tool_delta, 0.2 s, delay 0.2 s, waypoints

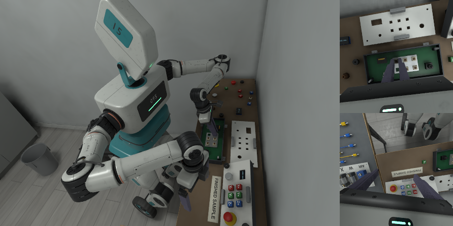R -14 698 348, 0 100 0, 53 0 85, 128. L 108 820 720, 27 96 -6, -25 1 -97, 15. Base. Camera 868, -11 67 74, 99 16 0

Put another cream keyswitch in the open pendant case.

R500500500 L499500504500500500493 B500500500
